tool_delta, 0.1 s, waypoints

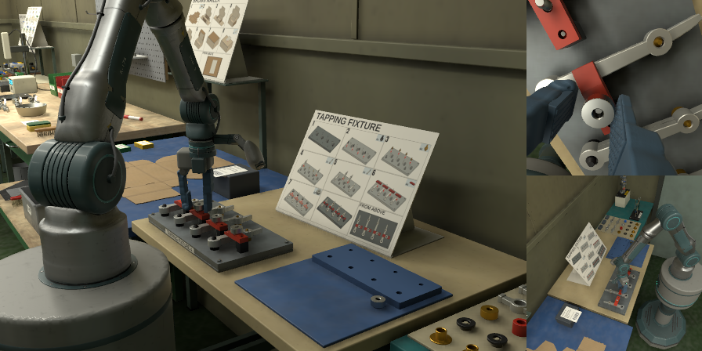R -158 495 1431, 0 100 0, 99 0 -15, 35. Base. Camera 560, -1 28 96, 100 3 0

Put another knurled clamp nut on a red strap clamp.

R506500497500500450500 B499500500
